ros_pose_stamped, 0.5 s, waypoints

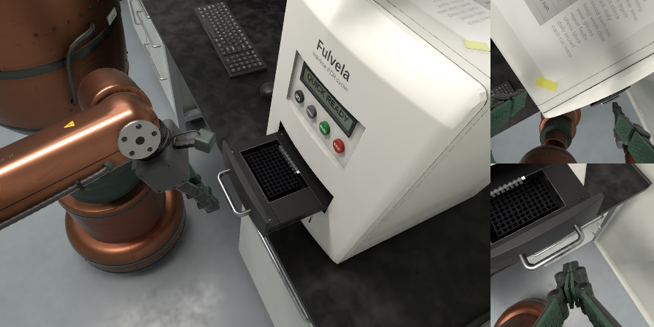R 552 -227 956, 41 11 -90, 47 -88 11, 0. L 644 21 1319, 0 0 -100, 0 -100 0, 138. Camera 692 -489 1497, -16 56 -81, 94 34 5
right_pose: {position: {x: 0.5523, y: -0.2265, z: 0.9564}, orientation: {x: -0.944, y: -0.249, z: -0.218, w: 0.000}}
right_gripper: {position: 0.0000}
left_pose: {position: {x: 0.6439, y: 0.0206, z: 1.3188}, orientation: {x: -1.000, y: 0.000, z: 0.000, w: 0.000}}
left_gripper: {position: 0.1380}

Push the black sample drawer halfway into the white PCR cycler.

right_pose: {position: {x: 0.5852, y: -0.1918, z: 0.9575}, orientation: {x: -0.944, y: -0.248, z: -0.218, w: 0.000}}
right_gripper: {position: 0.0015}
left_pose: {position: {x: 0.6443, y: 0.0206, z: 1.3184}, orientation: {x: -1.000, y: 0.000, z: 0.000, w: 0.000}}
